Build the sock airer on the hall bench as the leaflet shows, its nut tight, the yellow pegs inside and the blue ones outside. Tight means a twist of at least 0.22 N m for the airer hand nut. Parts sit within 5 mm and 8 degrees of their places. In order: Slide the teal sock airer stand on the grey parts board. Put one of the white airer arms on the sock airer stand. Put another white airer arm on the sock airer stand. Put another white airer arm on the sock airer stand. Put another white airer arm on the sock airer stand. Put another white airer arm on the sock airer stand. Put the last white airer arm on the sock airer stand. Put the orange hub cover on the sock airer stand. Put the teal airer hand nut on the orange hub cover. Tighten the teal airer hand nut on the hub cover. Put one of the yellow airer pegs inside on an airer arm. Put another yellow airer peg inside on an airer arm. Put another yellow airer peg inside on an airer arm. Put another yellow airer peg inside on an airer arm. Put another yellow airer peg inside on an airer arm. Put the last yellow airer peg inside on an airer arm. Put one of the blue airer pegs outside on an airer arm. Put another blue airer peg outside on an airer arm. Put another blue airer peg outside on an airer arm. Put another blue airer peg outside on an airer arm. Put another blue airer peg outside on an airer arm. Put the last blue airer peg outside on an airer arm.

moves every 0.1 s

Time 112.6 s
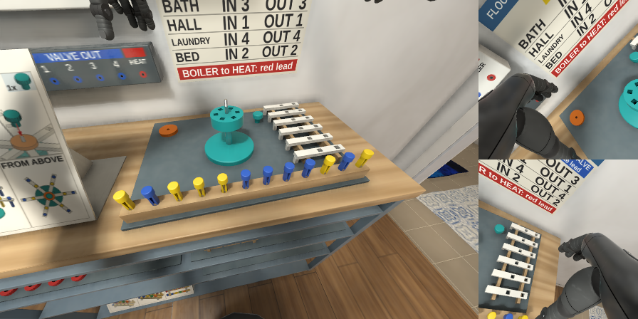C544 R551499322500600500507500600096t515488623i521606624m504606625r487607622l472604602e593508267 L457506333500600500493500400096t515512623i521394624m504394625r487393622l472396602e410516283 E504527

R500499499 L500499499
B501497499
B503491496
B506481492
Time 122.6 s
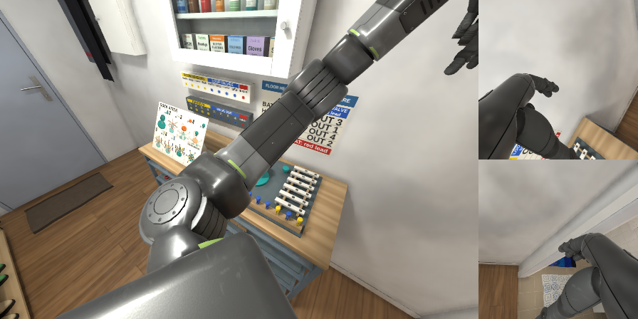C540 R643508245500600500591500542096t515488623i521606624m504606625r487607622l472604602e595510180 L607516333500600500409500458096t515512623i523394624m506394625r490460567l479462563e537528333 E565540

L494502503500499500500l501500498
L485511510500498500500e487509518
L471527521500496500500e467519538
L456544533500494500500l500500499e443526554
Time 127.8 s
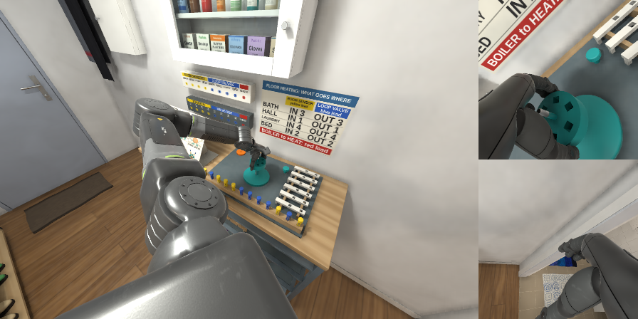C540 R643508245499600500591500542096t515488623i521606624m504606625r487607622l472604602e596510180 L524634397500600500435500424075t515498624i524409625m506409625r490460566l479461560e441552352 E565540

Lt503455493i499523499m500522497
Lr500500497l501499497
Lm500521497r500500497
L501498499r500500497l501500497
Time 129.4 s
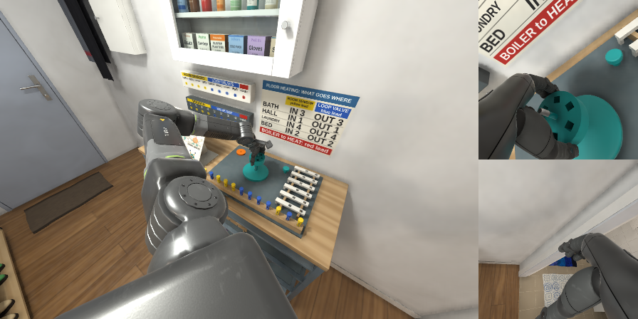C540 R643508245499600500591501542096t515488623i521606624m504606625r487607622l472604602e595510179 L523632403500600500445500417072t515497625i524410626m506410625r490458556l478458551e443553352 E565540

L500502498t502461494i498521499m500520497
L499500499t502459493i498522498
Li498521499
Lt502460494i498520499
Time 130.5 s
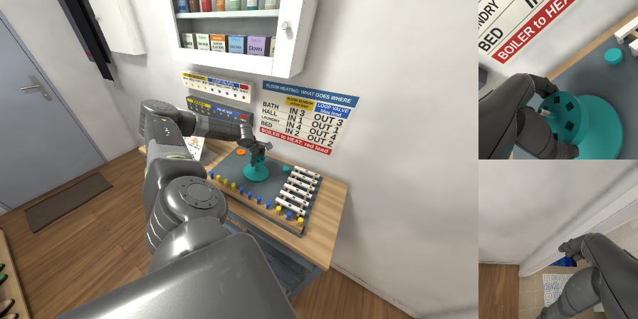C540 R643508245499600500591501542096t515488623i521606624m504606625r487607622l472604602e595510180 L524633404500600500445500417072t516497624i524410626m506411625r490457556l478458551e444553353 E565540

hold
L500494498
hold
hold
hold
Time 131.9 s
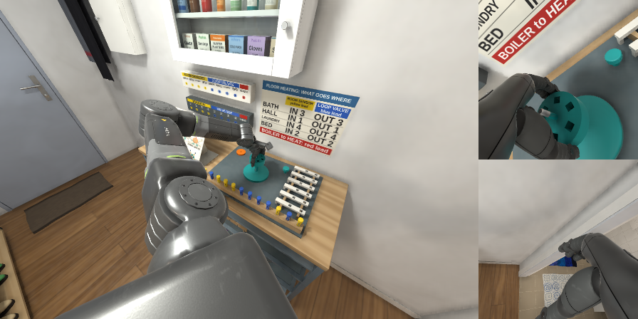C540 R643508245499600500591500542096t515488623i521606624m504606625r487607622l472604602e596510180 L524633404501600500445500417075t516499624i524409625m506409625r490457556l478458551e444553353 E565540

Lt500501500i500498500m500498500
Lt500502500i500497500m500497500
Lt500507500i500493500m500492500r500502502l500501501
Lt500511499i500488499m500488500r500503504l501502505
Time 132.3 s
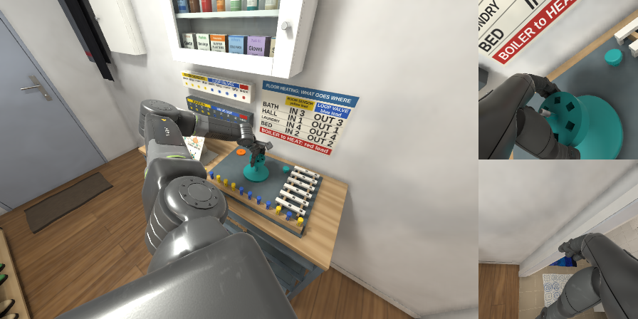C540 R643508245499600500591501542096t515488623i521606624m504606625r487607622l472604602e595510180 L524633404501600500445500417086t515504624i524403626m506403626r490458557l478459551e444553353 E565540

Lt500510499i500489499m500488500r500502506l500501504
Li500494499l501502504
Lr500500503l501502503
Lr500500502l501501503
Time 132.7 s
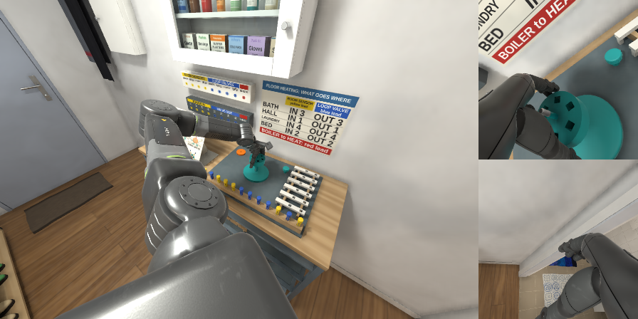C540 R643508245499600500591501542096t515488623i521606624m504606625r487607622l472604602e595510180 L524633404500600500445500417096t515512623i524394624m506394626r490460563l479462557e444553353 E565540

L500497498r500500502
L500493498r500500502
L502484494t500496502i500502501r500500503l500500502
L508471483t500491502i500503501m500503500r500500501l500500501
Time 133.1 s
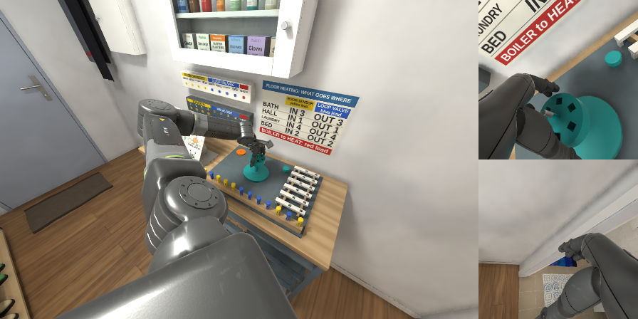C540 R643508245499600500591501542096t515488623i521606624m504606625r487607622l472604602e595510180 L524630403500600500445500417096t515511623i524395625m506394626r490460565l479461559e443553353 E565540

L517466467t500499500i500501500m500502499r500500501l500500501
L528474450t500496501i500505501m500507500
L534487438t500493500i500510500m500511500
L537497432t500489500i500513500m500513500
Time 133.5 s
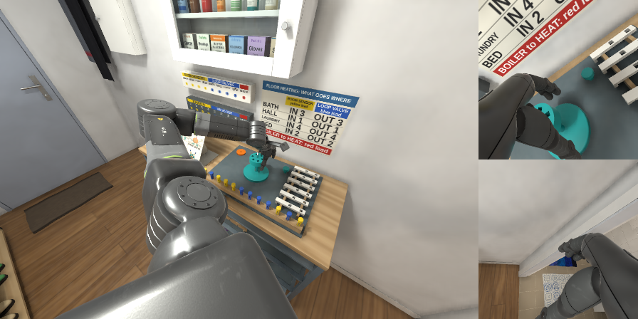C540 R643508245499600500591500542096t515488623i521606624m504606625r487607622l472604602e596510180 L535621384501600500445501417085t515504625i524404626m506403625r490460566l479461559e443553353 E565540

L538507431t500491500i500511500m500512500
L538521432i500511500m500512500
L536535435500501501500t500497498i500512500m500512500
L532545441t500492500i500511500m500512500
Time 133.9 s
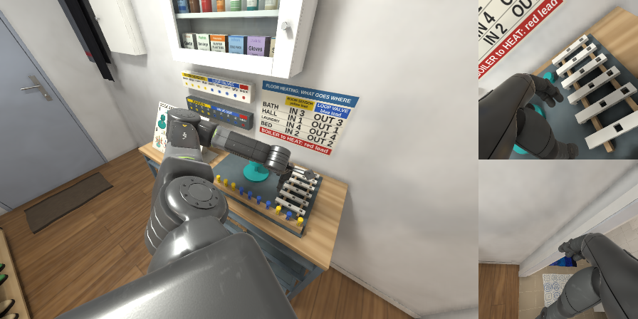C540 R643508246499600500591500542096t515488623i521606624m504606625r487607622l472604602e595510181 L548631358500600500444500417062t515495624i524419626m506418625r490460566l479461559e458562359 E565540

L524543454t500489500i500512500m500512500e544531507
L514529472t500488500i500505500m500505500
L506514486t500490500i500506500m500505500
L501504495i500502500m500501500
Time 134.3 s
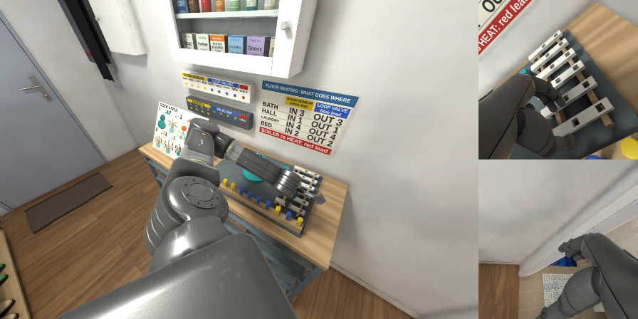C540 R643508246499600500591501542096t515488623i521606624m504606625r487607622l472604602e595509181 L553641348500600500444500417040t515482625i524428626m506427625r490460566l479461559e470571360 E565540

Lt500492499i499508499m500507499r500500499l500500499
Lt500499500i500501500m500502500r500500501l500500501
Lt500498500i500502500l500500501
L500499499t501486497i499505499m500506498r500499499l500499499
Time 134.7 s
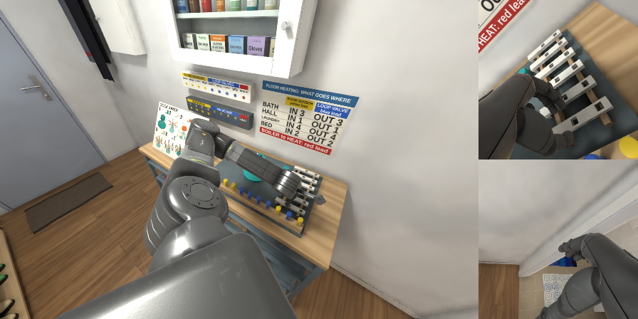C540 R643508246499600500591500542096t515488623i521606624m504606625r487607622l472604602e595509181 L554642349500600500444500417033t515478624i524431625m506430625r490460566l479461560e471571360 E565540

L500502499t500498500i500499500m500499500r500499500l501500500
L499506498
L498512498r500500501l500500501
L498517498
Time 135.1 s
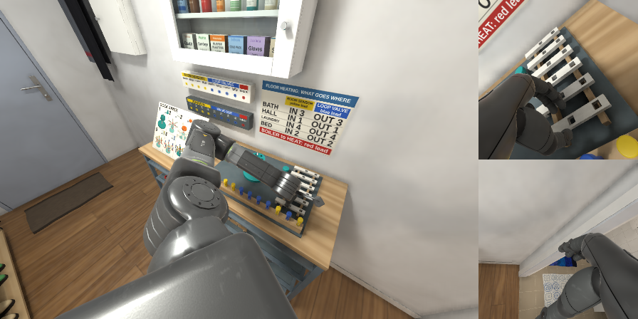C540 R643508246499600500591501542096t515488623i521606624m504606625r487607622l472604602e595509181 L553645349500600500444500417031t515476624i524430625m506430625r490459566l479461560e471572360 E565540

L499517499
R499499498 L500513499t500497500i500502500m500502500
Lt500495500i500505500m500504500
Lt500495500m500504500
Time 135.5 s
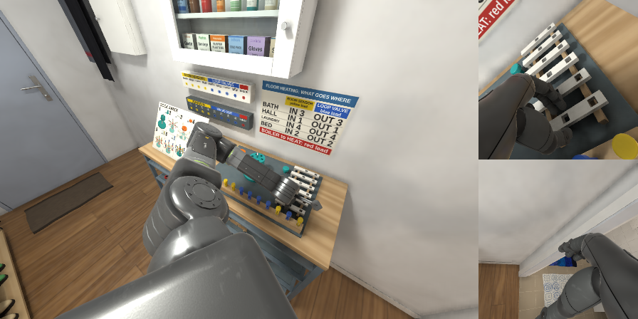C540 R643508246499600500591500542096t515488623i521606624m504606625r487607622l472604602e595510181 L554649349500600501444501417026t515473624i524433625m506432625r490459566l478461560e472574360 E565540

Lt500495500i500505500m500504501
L499502499499500500500t500496500i500505500m500503501
Lt500496500i500505500m501503501
Lt500499500i500503500
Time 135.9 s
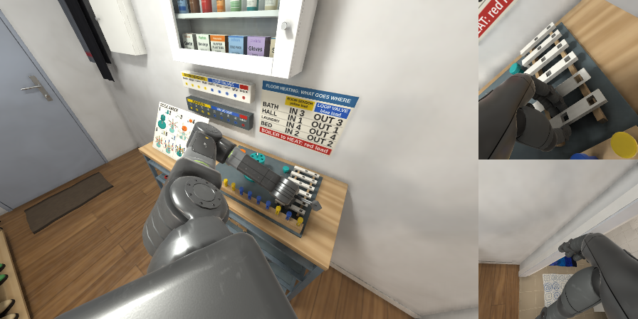C540 R643508246499600500591500542096t515488623i521606624m504606625r487607622l472604602e595510181 L554649349500600500444501417017t515470625i524438626m506438625r490459566l478461560e472574360 E565540

Lt500495498i500502499m500501499r500500499l501500499
Lt501488496i499505498m500503498r500500497l501500497
Lt501482494i499507497m499506497
Lt501483495r500500497
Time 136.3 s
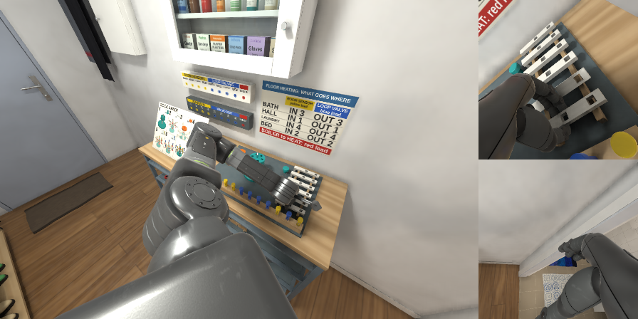C540 R643508246499600500591501542096t515488623i521606624m504606625r487607622l472604602e595509181 L554649348500600500444500417015t515468624i524438625m506438624r490459564l479461557e472574360 E565540

L498495500500501500500i499508498r500500497l500500497
L497488502500503500500
L492470508500510500500r500500497
L485454514500518500500t502485495m500507497r500500497l501499498
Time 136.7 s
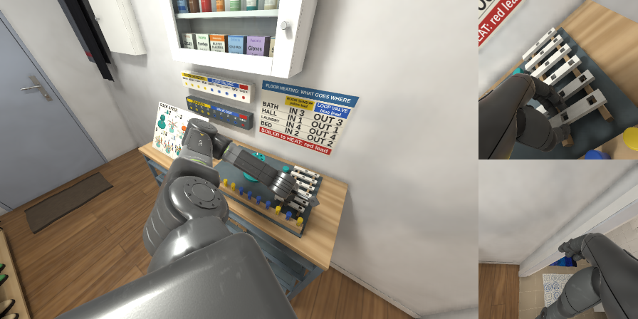C540 R643508246499600500591501542096t515488623i521606624m504606625r487607622l472604602e595509180 L552643350500600500437500422015t515468624i524438625m506438625r490460560l479461555e468571360 E565540

L477445520500526501500
L473445522499531500500r500499497l500499498
L473451523499533500500
L475465523500531499500
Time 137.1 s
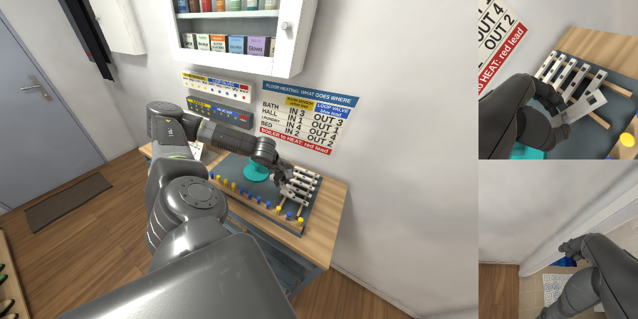C540 R643508245500600500591500542096t515488623i521606624m504606625r487607622l472604602e596509181 L542624359499600500412499453015t515468624i524438626m506438624r491459557l479459552e447555355 E565540

L478476522500529499500i498508497r499499498l500499499
L479484522500527500500e479488487
L479489521500527500500e484495490
L478495520500528500500e489498493
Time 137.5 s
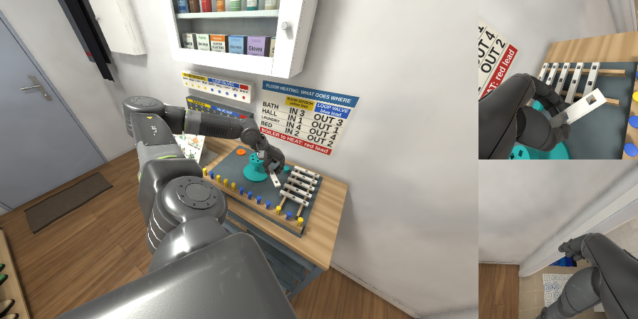C540 R643508245499600500591501542096t515488623i521606624m504606625r487607622l472604602e595510180 L534619368499600500401499487015t515468624i523438625m506438624r490458556l478458552e437550350 E565540

L477498521500528500500
L475500523500531500500
L473499525500534500500
L470498527500539499500
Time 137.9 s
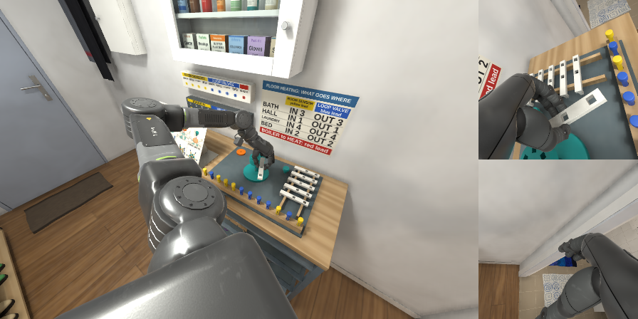C540 R643508245499600500591500542096t515488623i521606624m504606625r487607622l472604602e596509180 L524619378499600500404499528015t515468624i523438625m506438624r490458556l478458551e437550349 E565540

L468498530500542499500
L468498531500543499500
L468499530500542500500
L473502525500535501500
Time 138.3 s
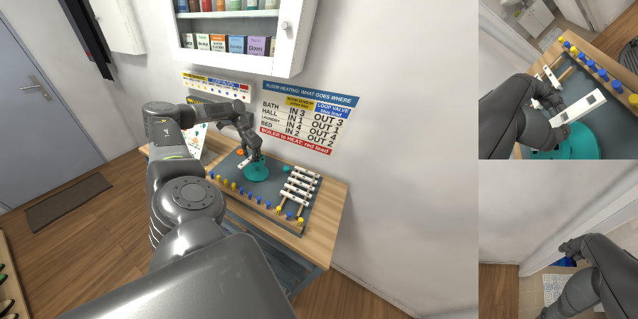C540 R643508245500600500591500542096t515488623i521606624m504606625r487607622l472604602e596510180 L512618390501600500432501574015t515468624i523438625m506438624r490458556l478458551e446555354 E565540

L479506518500526501500
L487508510500515502500
hold
L498502500501502501500
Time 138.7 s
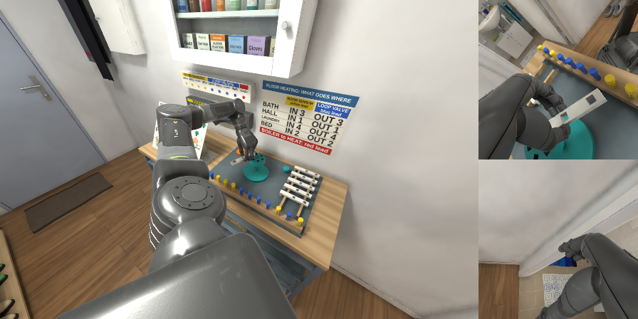C540 R643508245499600500591501542096t515488623i521606624m504606625r487607622l472604602e595510180 L507621394500600499447501585015t515468624i523438625m506438624r490458556l478458551e453558357 E565540

L499500498501501501500
hold
hold
hold
hold
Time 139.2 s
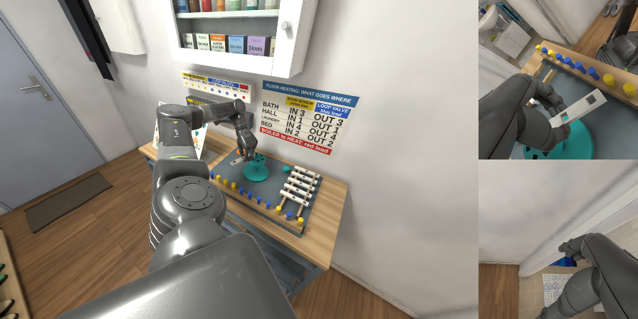C540 R643508245499600500591501542096t515488623i521606624m504606625r487607622l472604602e595510180 L507621394500600500448500585015t515468624i523438625m506438624r490458556l478458551e453558357 E565540

L501499499498501499500
L501499498497502499500
L501500498
L500502498
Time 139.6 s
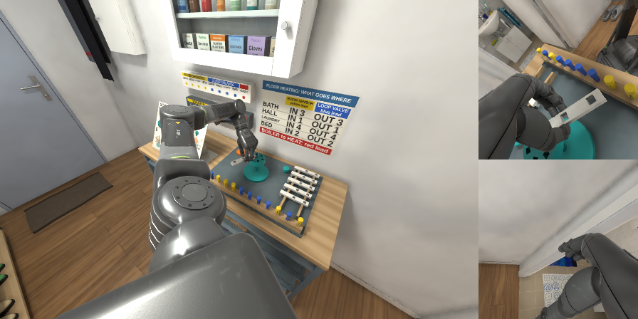C540 R643508245499600500591501542096t515488623i521606624m504606625r487607622l472604602e595510180 L508621393500600497449503586015t515468624i523438625m506438624r490458556l478458551e454558358 E565540

L499504499
L499504499
L499503499
L500503498
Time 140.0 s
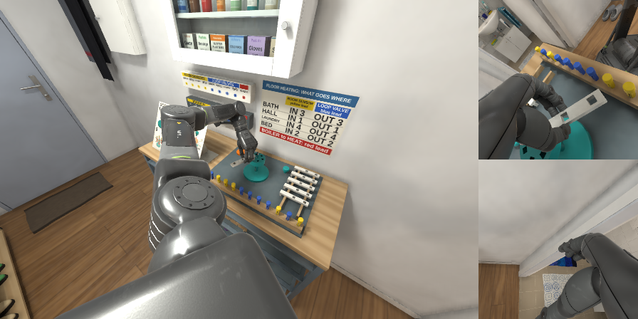C540 R643508245499600500591500542096t515488623i521606624m504606625r487607622l472604602e596510180 L507623394500600497449503586015t516468624i523438625m506438624r490458556l478458551e455559358 E565540

hold
hold
hold
L501493500
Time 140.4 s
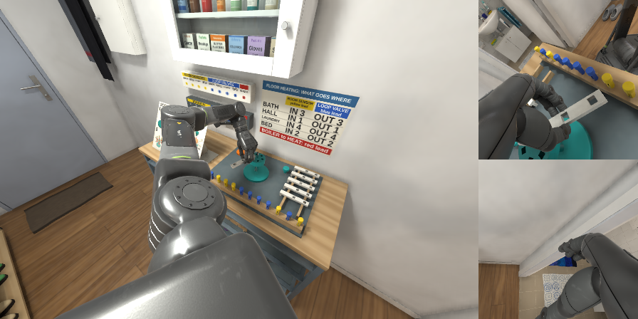C540 R643508245499600500591500542096t515488623i521606624m504606625r487607622l472604602e596510180 L508624393500600497449503586015t516468624i523438625m506438624r490458556l478458551e455559358 E565540

L500488500
L500487499
L500491498
L500495498
